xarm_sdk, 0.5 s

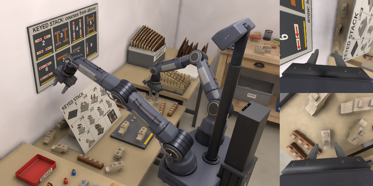R 587 -297 70, 0 0 -100, 98 -19 0, 52. L 737 354 341, 49 14 -86, -83 -24 -51, 52. Base. Camera -399 1062 1105, 54 -66 -52, -75 -66 6
right.set_servo_cartesian([586.9, -296.8, 69.8, -179.9, 0.1, 79.1])
right.set_gripper_position(404)
left.set_servo_cartesian([736.7, 353.8, 340.6, -149.7, -0.2, -74.1])
left.set_gripper_position(402)
base.move(0.0, 0.0, 0.0)

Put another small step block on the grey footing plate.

right.set_servo_cartesian([586.8, -298.1, 56.6, -179.9, 0.2, 78.7])
left.set_servo_cartesian([736.6, 353.8, 340.7, -149.7, -0.2, -74.1])
